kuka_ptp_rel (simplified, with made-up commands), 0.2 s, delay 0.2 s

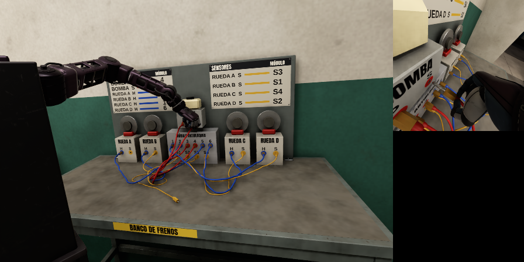R joints 111 51 103 88 -97 -29 16, 64 -704 200, 25 -18 -95, -85 -51 -13, 0, tips 14 30 91, 16 45 92, 5 38 53, -8 36 47, -18 35 43. Torso joints 808. Base. Camera -701 -34 423, 72 -66 -22, -68 -73 -7

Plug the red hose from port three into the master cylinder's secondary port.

PTP_REL {A1 -0.22, A2 0.01, A3 0.17, A4 -0.20, A5 -0.15, A6 -0.01, A7 0.32}
